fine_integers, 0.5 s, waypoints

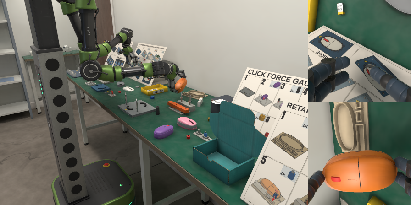R 556 -235 87, 59 21 -78, -77 -15 -62, 95, tips 0 -57 146, 12 55 147, -12 55 147. L 507 282 132, 13 -46 -88, -23 85 -48, 28, tips 0 23 145, 12 -22 146, -12 -22 146. Base. Camera -295 -1385 505, 47 81 -35, 85 -52 -5
55563,-23517,8720,-19715,15773,-4698,9521,0,-5708,14568,1151,5521,14680,-1152,5525,14679,50732,28216,13170,-3898,29494,-7535,2778,0,2286,14496,1151,-2201,14643,-1152,-2202,14643,0,0,0

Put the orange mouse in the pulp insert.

60706,-25234,9926,-13854,20478,-10226,8057,0,-4277,14673,1152,4356,14771,-1151,4357,14770,50766,28204,13157,-3903,29501,-7540,2792,0,2309,14503,1151,-2234,14652,-1151,-2234,14652,10,8,2
